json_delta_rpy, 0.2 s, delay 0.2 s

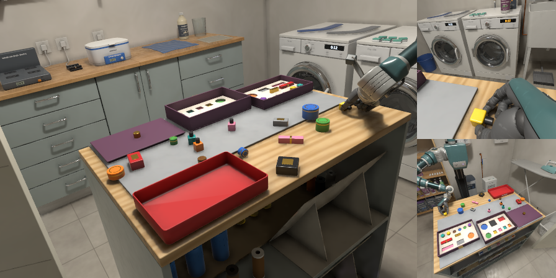R 503 -239 17, 68 5 -73, 8 -100 0, 10, tips 15 29 124, 15 64 124, 6 44 71, -10 40 63, -21 40 56. Base. Camera -143 637 449, 79 -42 -45, -51 -85 -10

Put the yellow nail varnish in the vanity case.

{"arm": {"position": {"x": -0.2, "y": -0.5, "z": 4.2}, "rotation": {"roll": -1.2, "pitch": 4.5, "yaw": 0.2}, "grip": 0.00, "middle": {"middle_x": 0.0, "middle_y": 0.1, "middle_z": -1.2}, "ring": {"ring_x": 0.1, "ring_y": -0.1, "ring_z": -1.7}, "little": {"little_x": -0.6, "little_y": 0.1, "little_z": -1.5}}}
